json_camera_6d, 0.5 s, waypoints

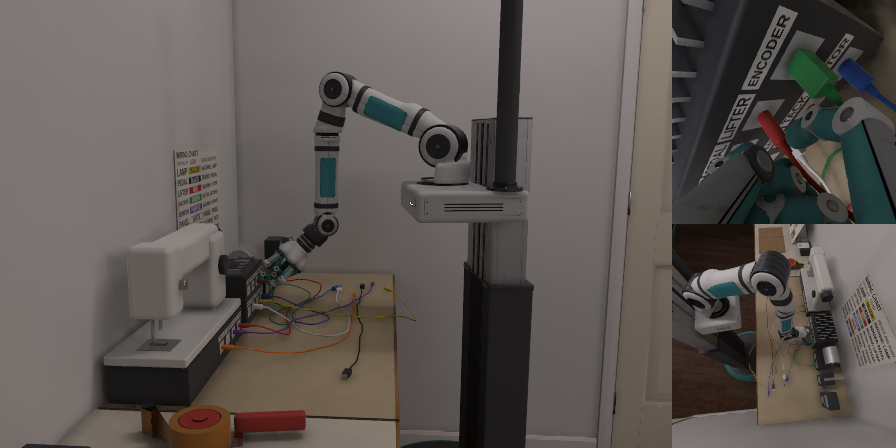R -211 174 1828, -72 70 -2, 65 66 -38, 28, tips 0 26 111, 15 -5 137, -15 -18 78, -10 14 138, -27 -9 146. Base. Camera 561, 0 -99 -15
{"arm": {"position": [-0.211, 0.174, 1.828], "rotation": [0.255, 0.287, 0.923, 0.648, 0.658, -0.384], "gripper": 0.028, "thumb": [0.000, 0.026, 0.111], "index": [0.015, -0.005, 0.137], "middle": [-0.015, -0.018, 0.078], "ring": [-0.010, 0.014, 0.138], "little": [-0.027, -0.009, 0.146]}, "base": [0.000, 0.000, 0.000]}

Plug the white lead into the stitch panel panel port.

{"arm": {"position": [-0.134, 0.175, 1.720], "rotation": [0.033, 0.275, 0.961, 0.757, 0.621, -0.204], "gripper": 0.032, "thumb": [0.000, 0.028, 0.107], "index": [0.019, -0.006, 0.139], "middle": [-0.014, -0.018, 0.080], "ring": [-0.013, 0.018, 0.140], "little": [-0.027, -0.008, 0.147]}, "base": [0.000, 0.000, 0.000]}
